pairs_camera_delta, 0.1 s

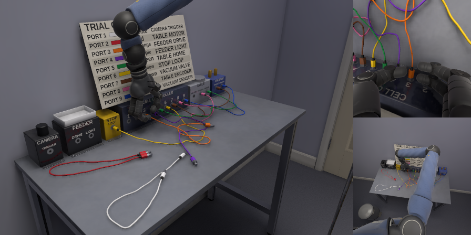R -107 -9 1108, 15 81 57, -60 53 -60, 21, tips 0 -23 159, 15 21 160, -15 21 160. Camera 505, 0 -91 -41

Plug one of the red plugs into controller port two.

position x=+10 y=-1 z=-22 rotation rx=-0.1 ry=-1.8 rz=-0.9 grip=-1 thumb thumb_x=+0 thumb_y=+1 thumb_z=+0 index index_x=+0 index_y=+0 index_z=+0 middle middle_x=+0 middle_y=+0 middle_z=+0
